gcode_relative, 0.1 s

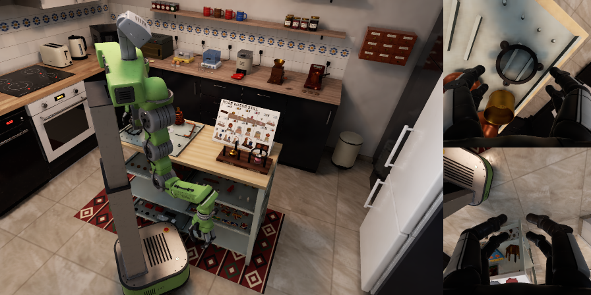R 151 -498 71, -9 -4 -100, 43 -90 0, 31, tips 18 -24 147, 18 23 146, -18 24 147, -18 -24 146. L 80 589 87, -2 0 -100, -96 29 2, 109, tips 19 63 147, 18 -63 147, -18 -62 147, -18 63 147. Base. Camera -153 -1196 1109, 38 72 -58, 90 -43 6

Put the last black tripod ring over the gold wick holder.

T1 G91 G1 X0.0 Y0.0 Z0.0 A0.0 B0.0 C0.0 S30.8
T2 G91 G1 X-0.3 Y-0.2 Z-11.0 A0.0 B0.0 C0.0 S109.3
